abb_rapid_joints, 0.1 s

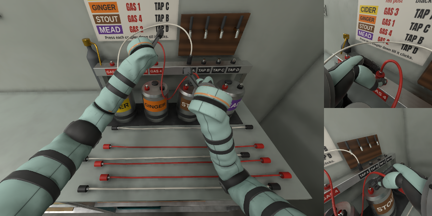R joints 53 8 -15 124 20 -125 140, 597 -127 280, 78 42 -46, 50 -87 4, 0, tips 11 48 101, 18 36 103, 3 38 105. L joints 80 15 -22 77 26 -94 138, 760 21 315, 69 -51 -51, -61 -79 -3, 14, tips 15 -26 104, 18 -51 104, 5 -53 104. Torso joints 174. Base. Head 0 32. Camera 216 -19 531, 70 1 -71, 0 -100 -1
T_ROB_R: MoveAbsJ [53.1,7.6,-15.3,124.3,19.9,-124.9,140.3], vmax, fine, tool0;
T_ROB_R: g_MoveTo 0.0;
T_ROB_R: Set_thumb [11.2,48.3,101.3];
T_ROB_R: Set_index [17.7,36.0,103.0];
T_ROB_R: Set_middle [3.2,38.3,105.5];
T_ROB_L: MoveAbsJ [80.2,15.5,-21.6,77.3,26.2,-93.8,138.1], vmax, fine, tool0;
T_ROB_L: g_MoveTo 13.6;
T_ROB_L: Set_thumb [14.6,-25.9,103.7];
T_ROB_L: Set_index [17.6,-51.2,104.2];
T_ROB_L: Set_middle [5.2,-53.1,104.3];
Set_torso [173.7];
Set_base [0.0,0.0,0.0];
Set_head [-0.1,31.9];

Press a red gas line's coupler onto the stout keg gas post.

T_ROB_R: MoveAbsJ [53.1,7.5,-15.3,124.4,19.9,-125.0,140.2], vmax, fine, tool0;
T_ROB_R: g_MoveTo 0.4;
T_ROB_R: Set_thumb [18.3,77.1,80.3];
T_ROB_R: Set_index [13.8,14.9,89.0];
T_ROB_R: Set_middle [4.9,24.7,96.7];
T_ROB_L: MoveAbsJ [83.9,15.1,-23.3,67.2,24.4,-85.9,136.2], vmax, fine, tool0;
T_ROB_L: g_MoveTo 0.0;
T_ROB_L: Set_thumb [18.6,-60.2,84.9];
T_ROB_L: Set_index [16.6,-30.2,94.2];
T_ROB_L: Set_middle [4.9,-43.0,100.3];
